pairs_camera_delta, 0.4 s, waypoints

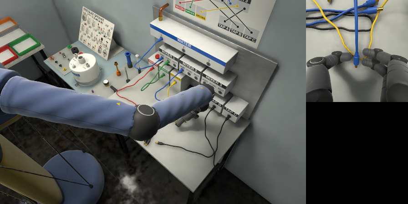R 172 100 1344, -27 33 90, 61 -67 43, 25, tips 0 -24 159, 15 23 160, -15 23 160. Base. Camera 1961, -6 -60 -80

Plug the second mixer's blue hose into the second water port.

position x=-2 y=+3 z=+1 grip=+1 thumb thumb_x=+0 thumb_y=+0 thumb_z=+0 index index_x=+0 index_y=-1 index_z=+0 middle middle_x=+0 middle_y=+0 middle_z=+0 | base forward=+0 left=+0 turn_left=+0.0
